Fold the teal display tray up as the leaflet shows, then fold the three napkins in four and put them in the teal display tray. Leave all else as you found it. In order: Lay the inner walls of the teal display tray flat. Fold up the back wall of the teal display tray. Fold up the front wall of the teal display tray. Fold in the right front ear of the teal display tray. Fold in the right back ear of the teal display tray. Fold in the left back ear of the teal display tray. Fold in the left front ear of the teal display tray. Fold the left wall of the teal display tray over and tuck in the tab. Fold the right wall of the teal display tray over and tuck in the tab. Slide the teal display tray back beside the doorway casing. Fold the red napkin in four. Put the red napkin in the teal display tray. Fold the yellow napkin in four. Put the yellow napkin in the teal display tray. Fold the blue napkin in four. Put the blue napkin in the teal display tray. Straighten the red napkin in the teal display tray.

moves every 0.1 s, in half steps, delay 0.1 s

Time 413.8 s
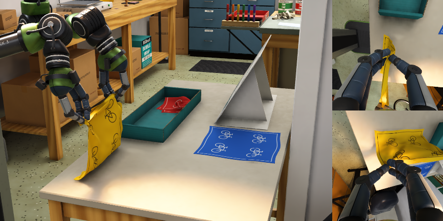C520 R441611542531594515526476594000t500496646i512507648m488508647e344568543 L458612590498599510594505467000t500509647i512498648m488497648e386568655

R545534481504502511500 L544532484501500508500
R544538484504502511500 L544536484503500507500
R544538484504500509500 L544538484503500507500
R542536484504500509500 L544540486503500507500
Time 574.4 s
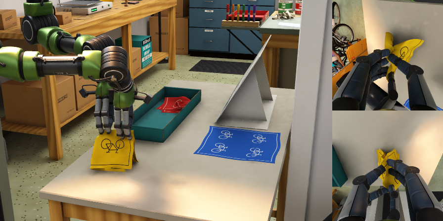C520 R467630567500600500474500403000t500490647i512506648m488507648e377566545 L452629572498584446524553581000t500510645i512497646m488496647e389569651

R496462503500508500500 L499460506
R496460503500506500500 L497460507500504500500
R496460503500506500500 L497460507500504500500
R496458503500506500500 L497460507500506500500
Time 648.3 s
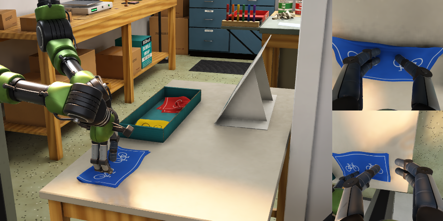C520 R459638531506598520469521407032t500475645i512524647m488524646e373573540 L452654570500600499532501595031t500525645i512476647m488476647e407570625

L498504502t500495500i500505500m500505500
L498504502t500495500i500505500m500506500
Lt500495500i500505500m500505500
Lt500496500i500505500m500506500
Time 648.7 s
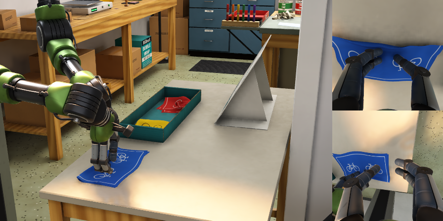C520 R459638531506598520469521407032t500475645i512524647m488524646e373573540 L452654570500600499532501595022t500521645i512481647m488481647e407570625

Lt500495500i500505500m500506500
Lt500495500i500505500m500506500
Lt500495500i500505500m500506500
Lt500495500i500505500m500506500
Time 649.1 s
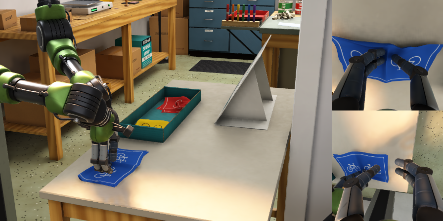C520 R459638531506598520469521407032t500475645i512524647m488524646e373573540 L452654570500600499532501595011t500516645i512487647m488488647e407570625

Lt500495500i500506500m500506500
Lt500495500i500506500m500506500
Lt500495500i500506500m500506500
Lt500495500i500506500m500507500
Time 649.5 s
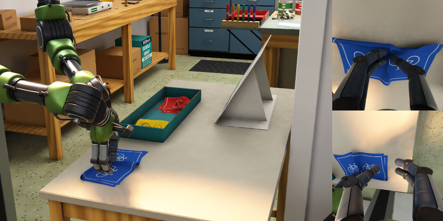C520 R459638531506598520469521407032t500475645i512524647m488524646e373573540 L452654570500600498532501595002t500512646i512493647m488493647e407570625

Lt500499499i500504499m500504499
Lt500494498i500505498m500505498
Lt500490496i500507497m500508496
Lt500489496i500507497m500508496
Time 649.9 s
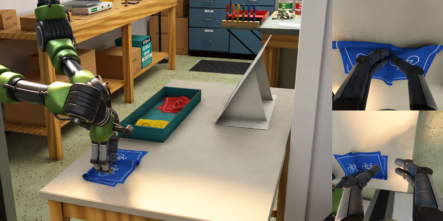C520 R458638531506598520469521407032t500475645i512524647m488524646e373573540 L452654569500600498532501595000t500512646i512496647m488496648e407570625

hold
hold
hold
hold
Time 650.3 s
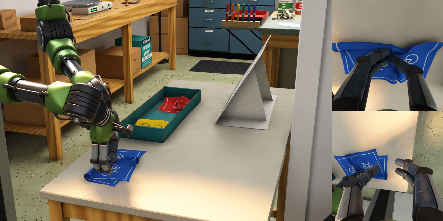C520 R459638531506598520469521407032t500475645i512524647m488524646e373573540 L452654570500600499532501595000t500509645i512497647m488497647e407570625

hold
Rt500501500i500499500 L499498504494500501500
Rt500505499i500496499m500496499 L499494504488500500500
R502500510498502500500t500501500i500499500m500499500 L499492506480500502500
R504500520t500506498i500495499m500496499 L499492504474498503500
R505500526496502501500t500500501i500499501m500499501 L499496506472498503500
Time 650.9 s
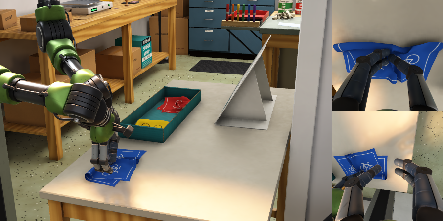C520 R459638531506598520469521407028t500477645i512522646m488522646e373573540 L452654570499600493532507594000t500509645i512497647m488497647e406571629

R505500528496500501500t500503500i500498500m500498500 L497496507472498503500
R505500526496500501500t500499501i500501500m500500501 L499498506472498503500
R507502525496500501500 L499498504472498505500
R504502524496500501500 L499498504472498505500
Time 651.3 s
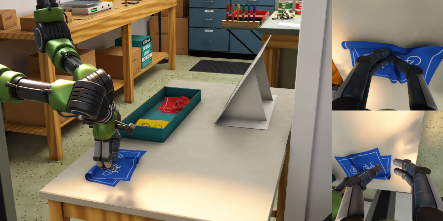C520 R460638535506598518469518407024t500479645i512520646m488521646e372573541 L452653570498597477531523592000t500509645i512497647m488497647e402573637

R507502525496500501500t500499500 L499498504472498503500
R505502526 L499498506472498503500
R505502526496500501500 L499498506472498503500
R505502526 L499498506472498503500
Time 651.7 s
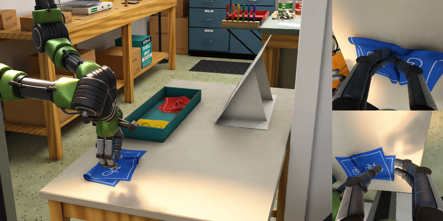C520 R461639540505599515468516407026t500478645i512521646m488521647e372573542 L452653570496591459529540587000t500509645i512497647m488497647e398574645

R505502528496500501500 L501498504472498503500
R508504533494500501500
R510506541492498501500
R512508545492496501500
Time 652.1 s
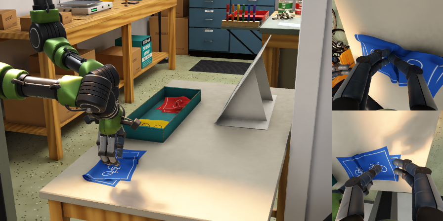C520 R462640544504599512468513406026t500478645i512521646m488521647e372573543 L452652571494585447527552581000t500509645i512497647m488497647e395575649

R510508545492496501500
R510508545492496501500
R510506545492496501500
R510506545492496503500
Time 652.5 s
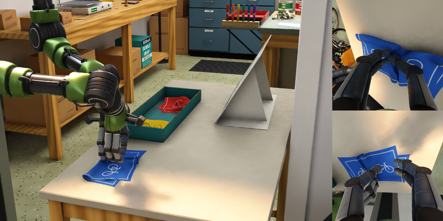C520 R464641551503600508470508405026t500478645i512521646m488521647e373573544 L452652571494584447527553581000t500509645i512497647m488497647e395575649

R510506545492496503500
R510508545492496503500
R510508545492496501500
R510508545492496501500
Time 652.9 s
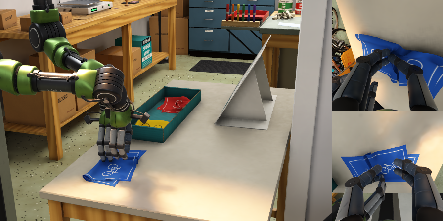C520 R466643560500600502473502404026t500478645i512521646m488521647e376573546 L452653571494584447527553581000t500509645i512497647m488497647e395575649

R510506543494496501500
R508504531496496501500
hold
hold
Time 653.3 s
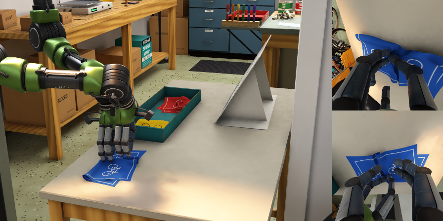C520 R468644566500600499475499403026t500478645i512521646m488521647e379572548 L452652571494584447527553581000t500509645i512497647m488497647e395575649

hold
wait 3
R496498501 L496498501
hold
hold
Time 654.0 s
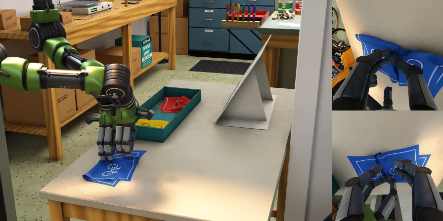C520 R468644566500600499475499403026t500478645i512521646m488521647e379572548 L452652571494584447527553581000t500509645i512497647m488497647e395575649

hold
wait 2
R499498492t500504500i500497500m500495500 L498496500
R497496486i500491500 L498494500502500500500t500496498i500501498m500501498
R496496480502500500500t500504500i500496500m500494499 L498492500504500497500t500504500i500492500m500492500
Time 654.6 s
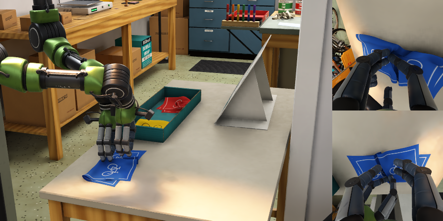C520 R468644566500600499475499403025t500479645i512521646m488521647e379572548 L452652571494584447527553581000t500509645i512497647m488497647e395575649

R496494478504500499500t500504500i500496500m500494500 L498490500506500497500t500510500i500486500m500486500
R494496467508496499500t500504500i500496500m500495500 L498488500510502498500t500511500i500486500m500485500
R494498454511494496500t500502500i500499500m500499500 L500486502514502499500t500507500i500491500m500490500
R493500452511492496500t500503499i500497499m500498499 L503478504514502499500
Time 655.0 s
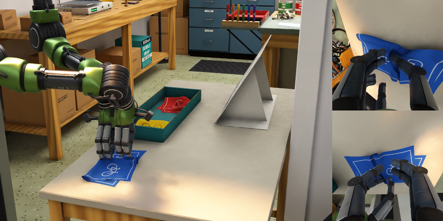C520 R468643562500600501476501403013t500484645i512515646m488514647e378572547 L452651571495586449528550582013t500516645i512486646m488487646e395575649

R494502458512492498500t500502500i500498500m500499500 L503468506512502500500
R496502464510494498500t500503499i500497499m500496499 L505460507510502498500
R496504468508494499500t500507497i500495498m500493498 L508460513510502498500
R496504476506494499500t500499500i500501500m500501500 L520472521512502500500
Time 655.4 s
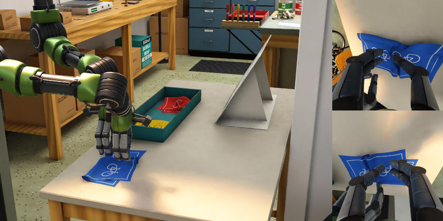C520 R467644554502600508480508402008t500487645i512512646m488512646e379572544 L453646572495590456529543585019t500519645i512482646m488482646e396575647

R495504485504494499500t500502500i500499500m500499500 L534488530513502502500
R498504490502494500500t500505498i500496499m500497498 L545500536515502503500
R499504492502494500500t500510496i500493497m500493497 L548504540514502501500
R501504494502494500500t500497502i500502501m500503501 L550504540514502501500
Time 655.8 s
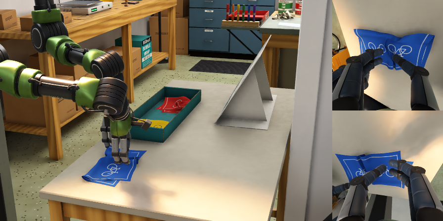C520 R466645551502599511484512402002t500490644i512510645m488509645e380572543 L458643576494593463530537588020t500519645i512482646m488482646e398574645

R499504492502494500500 L546506540514502501500
R499504492502494500500 L546504538514502501500
R499504492502494500500 L543502535514502501500
Ri500501501 L531502525
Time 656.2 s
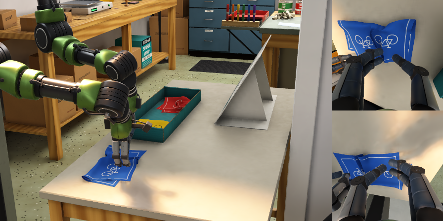C520 R467646550501599513487513402006t500488645i512511646m488511646e381571542 L466644583492595471531530590020t500519645i512482646m488482646e403574642

R500500498502498500500
R498500500
L498498502502500500500
hold
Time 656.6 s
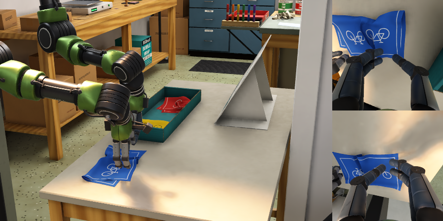C520 R467646549501599514489514402007t500487646i512512647m488512646e382571542 L470645586491596475531526591020t500519645i512482646m488482646e405573641

L498498500
hold
R496504503 L500504498
R495510505500498500500 L499510496
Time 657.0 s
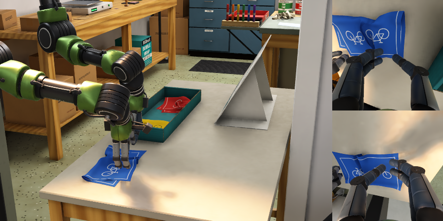C520 R467646549501599514489514402007t500487646i512512647m488512646e382571542 L470645586491597476531526591020t500519645i512482646m488482646e405573640

R489518508500494500500 L499518492
R488522510500492500500 L496526489
R487528508500492500500 L496530491
R489530508 L497532492
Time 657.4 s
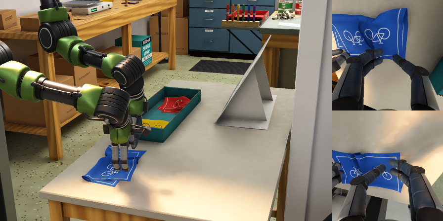C520 R465649550501599514492514401007t500487646i512512647m488512646e383571542 L470648585491597476531526591020t500519645i512482646m488482646e406573639

R492526503 L499528496
R496520503 L500522498
hold
L498504502
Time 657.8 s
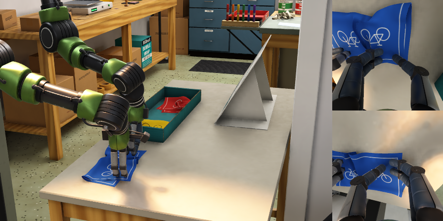C520 R464654551501599514494514401007t500487646i512512647m488512646e384571542 L470653584491597476531526591020t500519645i512482646m488482646e408573638

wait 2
Lt500501501
hold
R496500499500502500500m500501501
R493500497500504500500 L500500502t500502501
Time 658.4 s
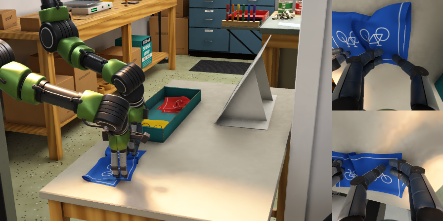C520 R464654551501599514494514401007t500487646i512512647m488512646e384570542 L470653584491597476531526591019t500518645i512482646m488482646e408573638

R491500494500508500500i500501500 L502500502
R486502490500512500500 L504500501
R486500488500516500500 L507500503
R484500489500516500500m500502501 L507500503
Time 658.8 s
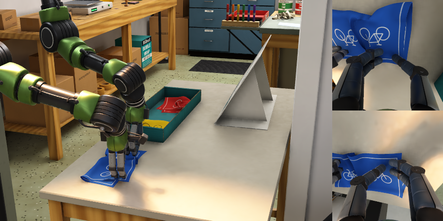C520 R463654549501599514487514402006t500487646i512511646m488510646e381571542 L471653585491597476531526591019t500518645i512482646m488482646e408572638

R486500488500516500500 L507502505t500503500
R484500489500516500500m500503501 Lt500503501
R484500489500516500500 L507500503t500504501
R483500487500516498500 L507500503
